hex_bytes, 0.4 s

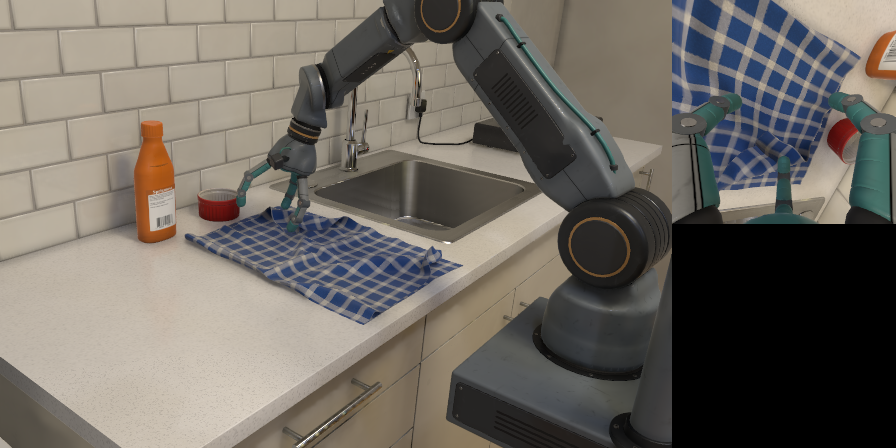R -98 435 1195, -32 95 -1, -63 -20 75, 109, tips 0 -60 147, 54 32 147, -55 32 147. Camera 1412, 2 36 93, 100 -5 0

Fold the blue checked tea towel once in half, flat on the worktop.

7988128058D56B04B66BB80085980175579C8008AE798800
